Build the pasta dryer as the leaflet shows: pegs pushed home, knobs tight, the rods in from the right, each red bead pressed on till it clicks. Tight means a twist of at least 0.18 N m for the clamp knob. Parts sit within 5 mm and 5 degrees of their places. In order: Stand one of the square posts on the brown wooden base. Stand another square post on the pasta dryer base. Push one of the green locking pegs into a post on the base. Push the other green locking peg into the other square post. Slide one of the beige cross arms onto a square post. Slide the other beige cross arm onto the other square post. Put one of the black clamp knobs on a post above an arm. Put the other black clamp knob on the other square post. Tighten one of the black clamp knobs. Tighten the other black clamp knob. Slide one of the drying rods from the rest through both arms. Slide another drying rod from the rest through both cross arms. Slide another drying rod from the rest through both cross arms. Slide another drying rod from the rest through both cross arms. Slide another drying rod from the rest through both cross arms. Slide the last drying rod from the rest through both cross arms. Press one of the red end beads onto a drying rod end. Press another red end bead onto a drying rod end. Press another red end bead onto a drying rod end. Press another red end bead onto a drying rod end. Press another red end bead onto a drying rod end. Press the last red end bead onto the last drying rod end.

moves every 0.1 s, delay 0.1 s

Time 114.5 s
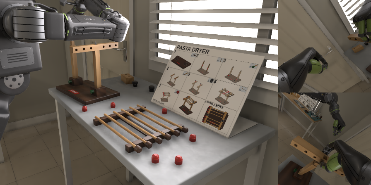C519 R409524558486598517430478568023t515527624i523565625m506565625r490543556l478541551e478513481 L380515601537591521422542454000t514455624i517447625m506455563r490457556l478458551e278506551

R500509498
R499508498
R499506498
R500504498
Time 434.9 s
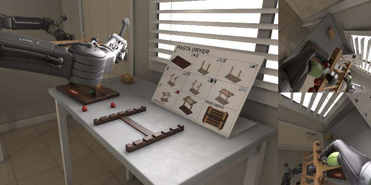C519 R464536512432499574563551558000t515546623i523551626m505549624r490543556l478542551e468530386 L411536572568501427464414465013t515467624i524439625m506439624r490458556l478459551e319509539

R497499501 L501499497
R496499502 L501498496
R497499502 L501498496
R497498501 L501498496
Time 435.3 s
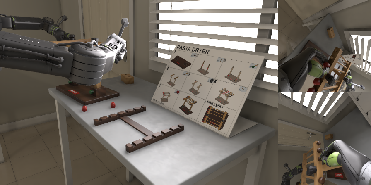C519 R463536513432499574563551558000t515546623i523551626m505549624r490543556l478542551e468529387 L412536571568501427464414465013t515467624i524439625m506439624r490458556l478459551e319509539

L501499496
R498498500 L502498496
R498499500 L503498496
L502498496
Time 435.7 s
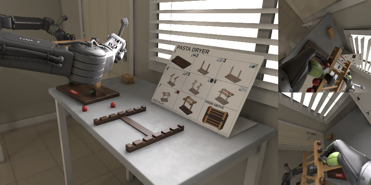C519 R463536514433499574563551558000t515546623i523551626m505549624r490543556l478542551e467529388 L413536571568502427464414465013t515467624i524439625m506439624r490458556l478459551e318509539

hold
hold
R498499498
R501499495 L500499497
R505499491
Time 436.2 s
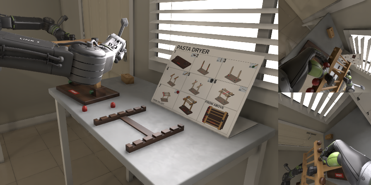C519 R463536513432500574563551558000t515546623i523551626m505549624r490543556l478542551e468530387 L413536570568501427464414465013t515467624i524439625m506439624r490458556l478459551e318509539

R509499488 L499498498
R509499488
R506498490 L499498499i498510497m500507498
R503498494
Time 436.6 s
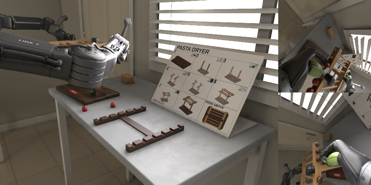C519 R467536509432499574563551558000t515546623i523551626m505549624r490543556l478542551e468531383 L413536570568502427464414465013t515467624i524439625m506439624r490458556l478459551e318509539

hold
hold
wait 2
R499499498 L499498499
L498498500
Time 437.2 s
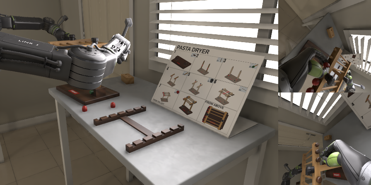C519 R467536509432499574563551558000t515546623i523551626m505549624r490543556l478542551e468531383 L413536570568502427464413465013t515467624i523439625m507439625r490458556l478459551e319509539

hold
hold
hold
L498499499
hold
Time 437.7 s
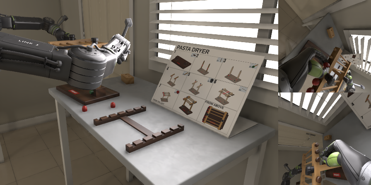C519 R467536509432499574563551558000t515546623i523551626m505549624r490543556l478542551e468531383 L412536571568502426464414465013t515467624i523439625m507439625r490458556l478459551e319509539

L498498500
L499498499
hold
hold
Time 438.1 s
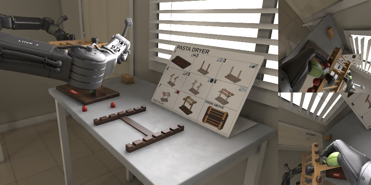C519 R467536509432499574563551558000t515546623i523551626m505549624r490543556l478542551e468531383 L412536571568502427464414465013t515467624i523439625m507439625r490458556l478459551e319509539

hold
R502496490499500496500e504490493 Lt501492497i499505498m500504498
R506494481497500491500 L499498499t500501500i500501500m500501500
R510490469494499486500 Lt500502500i500498500m500498500
R511488460492499482500 L498498499t500504500i500496500m500496500
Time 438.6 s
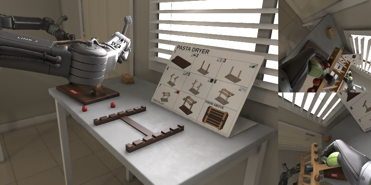C519 R469536504433508573568547557000t515546623i523551626m505549624r490543556l478542551e471524376 L412536571568501427464413465015t515469624i524438625m507438625r490458556l478459551e319509539

R513486455491499479500 L493497505500501500500t500507500i500492500m500492500r500501502l500501502
R514486452490499477500e504465464 L487494510501502500500i500493500m500492500r500503503l500501504
R514486452490498477500e501468463 L486479506505506502500i500496500m500496500r500501506l500501503
R514487452490498477500e497472464 L489462498508511504500r500501504l501501505e511499505
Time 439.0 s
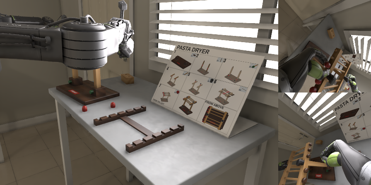C519 R475532484440539570580530552000t515546623i523551626m505549624r490543556l478542551e473510359 L408534574566503425464414465030t515475624i524430625m507430625r490460559l478460554e320510540

R514486451490498477500 L498452487511514506500i500501500
R514488451490499478500 L508453478513514507500r500500502l501501504
R513486451490499477500 L520458470515513505500r500500502l500500502
R513488451490498477500 L529468465515511504500r500500502
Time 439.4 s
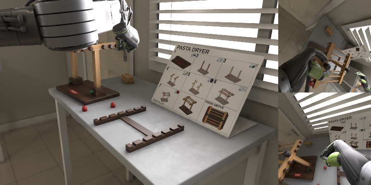C519 R482527463457567561586509551000t515546623i523551626m505549624r490543556l478542551e469501343 L409516568550522416463417457031t515476624i524431625m507430625r490460563l479461559e327508543

R512488453490498477500e486485468 L535476464514508504500r500500502
R512487453490499477500e484485469 L538480466514506503500r500500502
R512487453490499477500 L540481468514505502500
R512489452490499478500 L542480469514504502500e533485504
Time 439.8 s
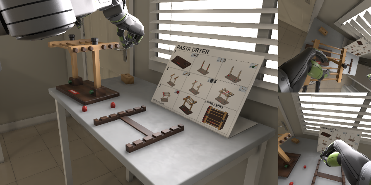C519 R489523442483586549584486552000t515546623i523551626m505549624r490543556l478542551e462496328 L424507553538543418462426444031t515476624i524431625m507430625r490460566l479461559e339505546

R512489452490499478500 L544480472515503501500
R512490452490499478500 L545480474515502500500
R511491455490499479500 L543483477514501500500
R510492460491499481500 L540484480513501500500
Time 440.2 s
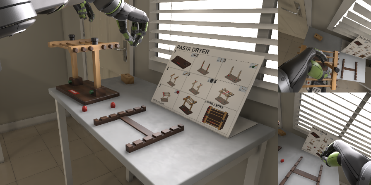C519 R496519421513592536575467557000t515546623i523551626m505549624r490543556l478542551e453497314 L443499542534561428461440431031t515476624i524431625m507430625r490460566l479461559e356497546

R507493470493499486500 L530487485510500500500
R504495480496499491500 L519491489507500500500
R501497491498500495500 L508495495
L502499499501500499500
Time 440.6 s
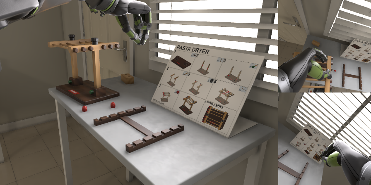C519 R500517410530591528567458561000t515546623i523551626m505549624r490543556l478542551e447499308 L455495537533570437461449423031t515476624i524431625m507430625r490460566l479461559e365492544

L499500501
hold
hold
hold
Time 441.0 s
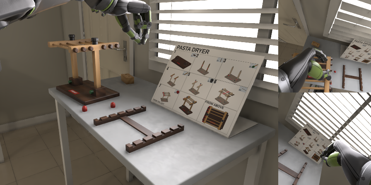C519 R500517410531591528567458561000t515546623i523551626m505549624r490543556l478542551e447499309 L455495537533570437460450423031t515476624i524431625m507430625r490460566l479461559e365492545

B498497503
R499499499 B491489513
B481477526
B473466537
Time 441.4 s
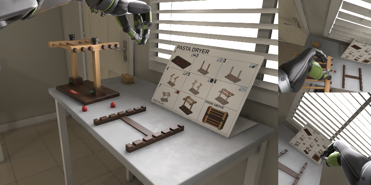C519 R499517411530591528566459563000t515546623i523551626m505549624r490543556l478542551e449499306 L452496537535570437463449422031t515476624i524431625m507430625r490460566l479461559e358492538

B468459544
B465455549
B466456548
B470461544
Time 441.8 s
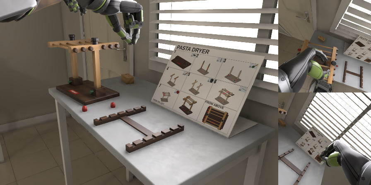C519 R491516404526591533557458571000t515546623i523551626m505549624r490543556l478542551e458499296 L427494523543570444473450418031t515476624i524431625m507430625r490460566l479461559e335492513

B477470534
B484480523
hold
hold
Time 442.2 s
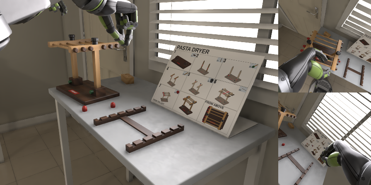C519 R488517402523591535550458576000t515546623i523551626m505549624r490543556l478542551e463499293 L413495514548570448481450415031t515476624i524431625m507430625r490460566l479461559e324493500

L499501504
hold
hold
hold
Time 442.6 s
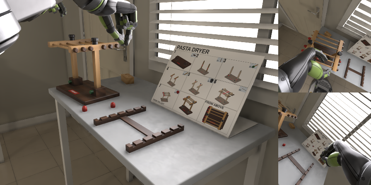C519 R489517404523591534550459576000t515546623i523551626m505549624r490543556l478542551e463499292 L414496516548570447481449416031t515476624i524431625m507430625r490460566l479461559e324492500

hold
hold
hold
hold
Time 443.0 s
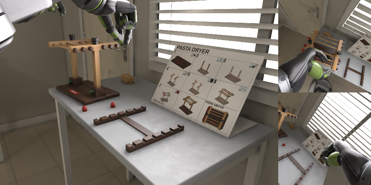C519 R488517403523591535550458576000t515546623i523551626m505549624r490543556l478542551e463499292 L413495515548570447481450416031t515476624i524431625m507430625r490460566l479461559e324492500

L506504495502501501500t500504500i500496500m500497500
L515508489504502502500
L525514483507504504500
L533520479509505506500
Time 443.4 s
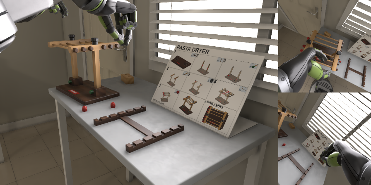C519 R488517403523591535550458576000t515546623i523551626m505549624r490543556l478542551e463499292 L418498513545573449480453414037t515479624i524427625m507427625r490460566l479461559e329492500

L537524476510505506500
L538526474510505506500
L536527474510505506500e533497496
L535528473510505505500e535496494
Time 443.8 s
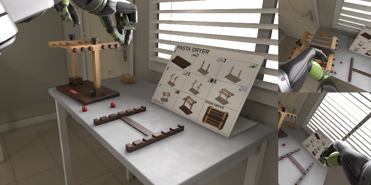C519 R489517403523591535550458576000t515546623i523551626m505549624r490543556l478542551e463499292 L434510503534584458477464410038t515480624i524427625m507427625r490460566l479461559e342492500

L533528473510504505500
L532530472509504505500
L532530472509505505500
L531532474509505505500
